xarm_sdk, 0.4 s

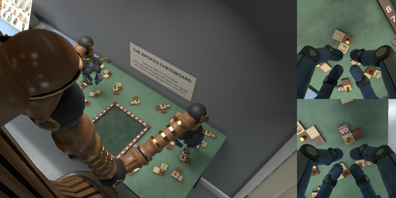R 542 -410 144, 0 1 -100, -83 -55 0, 25, tips 0 -22 179, 23 0 179, 0 22 178, -23 0 179. L 546 281 144, 0 0 -100, 12 -99 0, 25, tips 0 23 179, 22 0 178, 0 -22 179, -22 0 178. Base. Camera -51 -607 1202, 51 39 -77, 63 -77 3
right.set_servo_cartesian([541.7, -410.3, 143.9, -179.8, 0.3, -56.5])
right.set_gripper_position(109)
right.move_thumb(0.0, -22.5, 178.6)
right.move_index(22.7, -0.2, 178.9)
right.move_middle(0.0, 22.3, 178.3)
right.move_ring(-23.2, -0.2, 179.1)
left.set_servo_cartesian([545.8, 280.5, 144.5, -180.0, 0.0, 6.7])
left.set_gripper_position(110)
left.move_thumb(0.0, 22.6, 179.0)
left.move_index(22.5, 0.2, 178.3)
left.move_middle(0.0, -22.3, 178.8)
left.move_ring(-22.4, 0.2, 178.3)
base.move(0.0, 0.0, 0.0)

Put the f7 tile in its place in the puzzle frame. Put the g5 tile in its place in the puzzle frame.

right.set_servo_cartesian([541.2, -410.3, 106.2, -179.8, 0.2, -56.5])
right.set_gripper_position(110)
right.move_thumb(0.0, -22.3, 178.6)
right.move_index(22.6, -0.2, 178.4)
right.move_middle(0.0, 22.6, 178.4)
right.move_ring(-22.7, -0.1, 178.4)
left.set_servo_cartesian([545.4, 281.2, 107.6, -180.0, -0.1, 6.7])
left.set_gripper_position(113)
left.move_thumb(0.0, 23.3, 178.3)
left.move_index(22.8, 0.1, 178.5)
left.move_middle(0.0, -23.2, 178.5)
left.move_ring(-22.8, 0.1, 178.5)
base.move(0.2, 0.2, 0.0)
